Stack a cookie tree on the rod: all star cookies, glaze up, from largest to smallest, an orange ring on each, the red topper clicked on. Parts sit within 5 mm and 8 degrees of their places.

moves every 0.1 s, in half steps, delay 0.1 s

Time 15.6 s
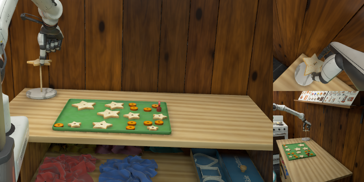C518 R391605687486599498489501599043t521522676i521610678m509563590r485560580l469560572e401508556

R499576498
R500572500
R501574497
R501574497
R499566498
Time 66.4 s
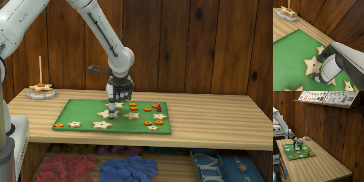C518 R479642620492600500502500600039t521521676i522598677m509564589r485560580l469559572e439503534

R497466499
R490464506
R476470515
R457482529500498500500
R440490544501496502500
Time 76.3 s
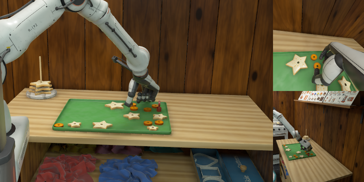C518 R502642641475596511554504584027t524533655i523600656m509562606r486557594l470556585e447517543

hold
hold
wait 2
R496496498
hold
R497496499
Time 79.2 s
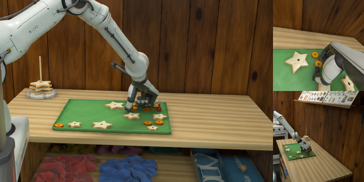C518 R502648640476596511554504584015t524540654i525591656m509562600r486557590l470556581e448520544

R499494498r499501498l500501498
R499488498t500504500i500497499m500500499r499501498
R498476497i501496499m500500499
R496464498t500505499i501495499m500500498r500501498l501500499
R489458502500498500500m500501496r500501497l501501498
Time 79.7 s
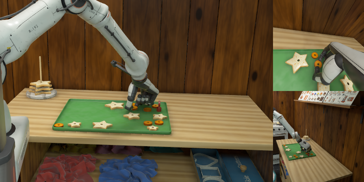C518 R502646640476596511554504584015t525541654i525590656m509562597r486558586l469557578e448519543

R478462507500496500500t500504499i500497499l500501497
R457458518500492500500r500501498l500501499
R435456524498488501500
R419452532498484501500
R409452536498482501500i501496498l501500499
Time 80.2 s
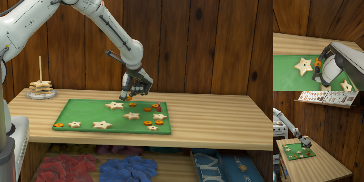C518 R493635644475596510550504587015t525541655i525590657m509563593r486559583l469558575e442512542

R405452536497482502500t500505498i501495498m500500498r500501498
R403452537497482502500t500506498l500501498
R405454536498480501500t500507498i501494498m500501497r499501497l500501498
R405456536499480503500t500508497i501493497r499501498
R402454540499482503500
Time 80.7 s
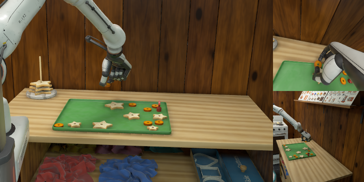C518 R468623654474596503534506594015t525541655i525590657m509564591r486560581l469559573e430505544

R402456540498482501500r500501499
R403458537498482501500
R405458536499482503500
R401458538499480503500
R403460537498482501500t500507497i501494497
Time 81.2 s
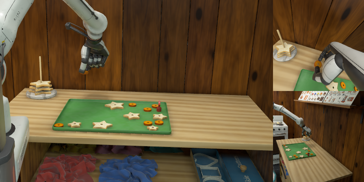C518 R441611665473596497518508598015t525541655i525590657m509564589r486561580l469559573e421503546

R403462537498482501500t500506498m500500499
R401460538498482501500
R400462539498484501500t500507497i501493497
R400466539499484503500t500505498i501495498
R400470539499484503500t500506498
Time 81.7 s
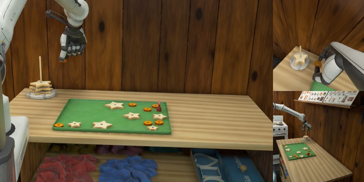C518 R414601675474596491501510600015t525541655i525590656m509564589r486561580l469559573e412505552

R402474540500486500500t500505498
R417484533500490500500i500496499m500500501
R429492526501494502500t500504498i500497499
R454500517i501496498m500499502r500500501
R473502510i501496498m500499502l501499501
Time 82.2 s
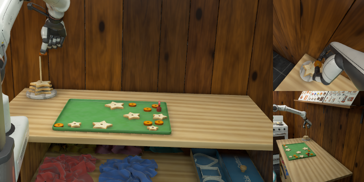C518 R390596685475596486489511599015t525541655i525590657m509564589r486561580l469559573e404513559

R488502503
Ri500497499m500500501r500500501l501499502
Rm500500502r500499502
hold
R502498499
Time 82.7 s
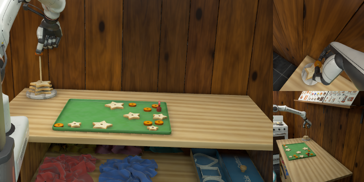C518 R386597686475596487489511599015t524541655i525590657m509563592r486560582l469558575e402514560

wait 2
R501500497
R503502498
R503506498
R503510498
R501516497
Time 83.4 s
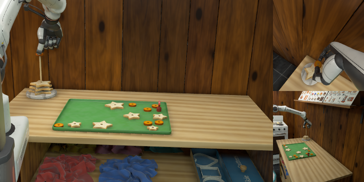C518 R387598687475596487489510599015t524541655i525590657m509563593r486560583l469558575e402514560

R501522497
R499536498
R499550498
R499562498
R501568497l500500501
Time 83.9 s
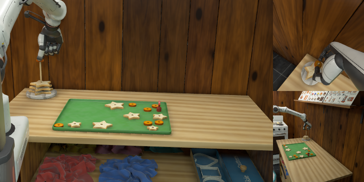C518 R387607687475596487489511599015t524541655i525590657m509563593r486560583l469558575e403516562

R501572497i501496498l501500500
R501570497t501505498i501495498m500500498r499501498l500501499
R499562498t501506498m500500497l500501498
R499554498i501494498r500501497l500501498
R499538498t500507497i501493497m500501498r500501498
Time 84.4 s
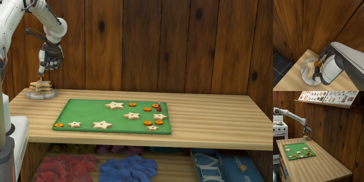C518 R387626686475596487489511599015t525541655i525590656m509563591r485560581l469559574e403523566

R499522498
R499508498
R501502497t501505498i501496498l500500499
Rt500503499i500497499m500499501l501500500
R499496498500498500500m500499502r500499502l501499501
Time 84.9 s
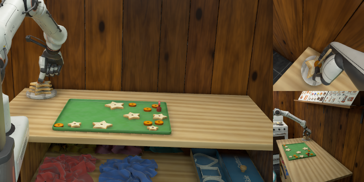C518 R387632686475596487489511599015t524540655i525590656m509564589r486561580l469559573e403525567

Rm500499503l501499502
Rr500499502l501499502
Ri500498499
Rt500501500i500499500m500500499r500500499l500500499
Rt500499500i500501500
Rt500498500i500502500
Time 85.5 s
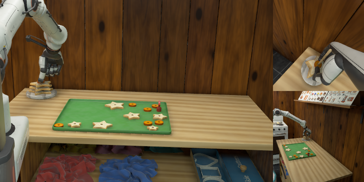C518 R387632686475596487489511599015t524540655i525590657m509563592r486560582l469558574e403526567

Rt500497500i500502500
Rt499496500i499505500m500500503r500499502l501500502
Rt499493501i499509500m500499508l501497504
Rt500495500m500500509r500498508l501498507
Rm500500508
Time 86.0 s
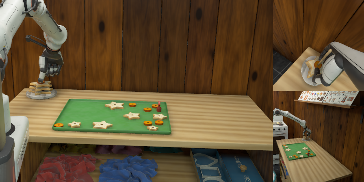C518 R387632686475596487489511599025t523534655i524598657m509562597r486559583l469556576e403526567

Rm500500506l501500503
Rr500500503l501500502
Rm500500502r500500503l500500502
R502496499r500500503l500500503
R506488499m500500501r500500503
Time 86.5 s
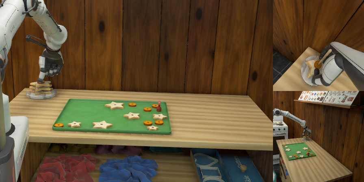C518 R387632686475596487489511599028t524532655i524600657m509562605r486557591l469556582e403526567

R511478498l501500502
R528470499
R545470500
R566476492502502499500
R576484478503502498500
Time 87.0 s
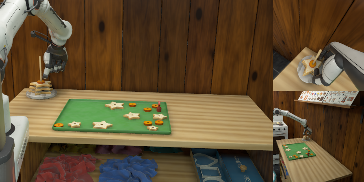C518 R394626687475596487489510599028t524532655i524600657m509562605r486557594l470556585e406524566

R588490466502502496500
R595494459503502493500
R596496457503502493500
R594498455503502493500
R597500451503502493500
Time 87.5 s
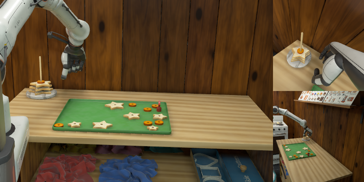C518 R419625677479597491492507599028t524532655i524601657m509562605r486557594l470556585e415517560

R597500451503504493500
R593500453503504493500
R593500453503502493500
R597500451503502493500
R596502449503504493500
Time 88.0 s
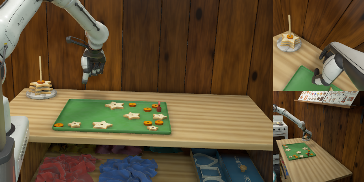C518 R446625665484599496495503600028t524532655i524601657m509562605r486557594l470556585e424511553

R594506450503504493500
R592506452501502494500
R584508457501502494500
R575510462501502494500
R567514467501502494500
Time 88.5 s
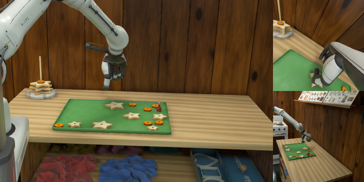C518 R471627653489599499498500600028t524532655i524601657m509562605r486557594l470556585e434510546

R560518472
R543518478501502497500
R524514485
R507508493
R501502497
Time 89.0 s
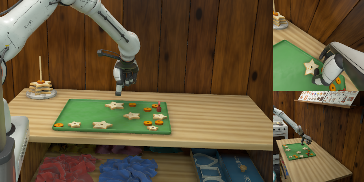C518 R484632648491600500499500600028t524532655i524601657m509562605r486557594l470556585e440513545

hold
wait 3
Rt500497505i499505507
Rt500485516i497520518
Rt500469521i497536519
Rt499462514i500535511
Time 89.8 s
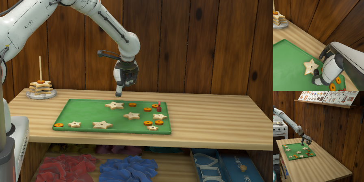C518 R484632648491600500499500600037t524527662i522609667m509562605r486557594l470556585e440513545

Rt498470504i501525501
hold
Rt499493498
hold
Rt499505501i500498501
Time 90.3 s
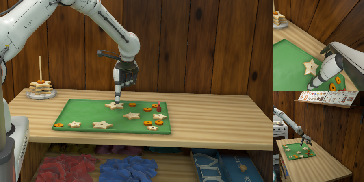C518 R484632648491600500499500600098t522486676i521648676m509562605r486557594l470556585e440513545

R498500497t500512502i500492502
R498504497t500517502i500488502
R498506497t500513500i500490500
R497506499t500509499i500495498
R497504499t500509500
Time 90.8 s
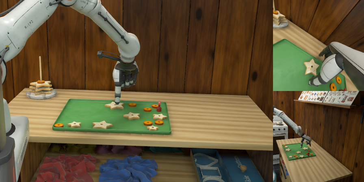C518 R484633648491600500499500600075t522502677i521634680m509562605r486557594l470556585e440514545

R498504497t500513500i500495499
R498504497t500512500i500490500
R498506497t500510500i500487500
R497504499t500508500i500488500
R497504499t500502500i500488500
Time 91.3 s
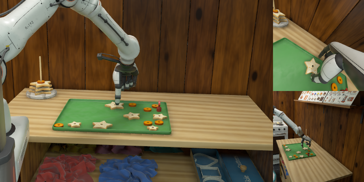C518 R483635648491600500499500600053t522518677i521621678m509562605r486557594l470556585e441515546

R496504498t500501500i500495500
R498508497t500502500i500496500
R498516497i500497500m500500499r500500499l500500499
R499522498t500501500i500498500m499500500r499500500l500499500
R499522498t500502500i500498500
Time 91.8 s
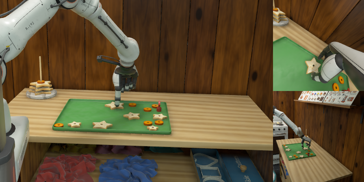C518 R483638648491600500499500600042t522523677i521610678m509562605r486557594l470556584e441516547

R499516498t500501500i500501500m500500501
R499510498
Ri500501500r501500500l500501500
Rt499500500
hold
Rt499504500i500498500
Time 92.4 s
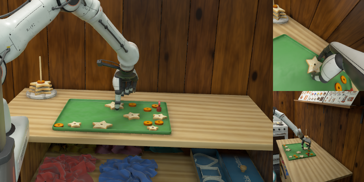C518 R483642648491600500499500600041t522523677i522609678m509562606r486557594l469556585e442518548

Rt500509500i500492500
R498504497500500500500t500513500i500488500
Rt500503500i500497500
Rt500504499i500497499m500500499r500500499l501500499
Rt500507498i501493498m500499495r500500496l501500496
Rt500509498i501491498
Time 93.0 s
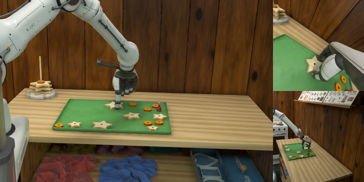C518 R483642648491600500499500600032t522530677i522603678m509562605r486557593l470556584e442518548

Rm500500495r500500496l501501496
Rt500510499m500500495r499500496l501501496
Rr499500496
Rm500500496r500501496l500501497
R497498499i501492499m500500496r500501496l500501497
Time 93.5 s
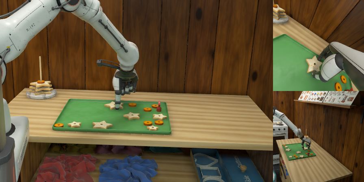C518 R483642648491600499499501600030t522530676i522602677m509561597r486557586l470557578e442518548

R497490499
R497476499m500500496r500501496l500501497
R496464498
R485462502t501508499i501491499m500501497r499502497l500501498
R469470510
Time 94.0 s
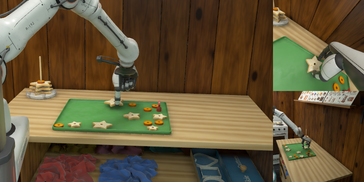C518 R483637648491600500499500600030t521531677i522603678m509562591r486559581l469559573e441516547

R443482522500498500500m500502498r499502499
R425490531500496500500
R407496537
R398496540499498503500
R394494543501496502500
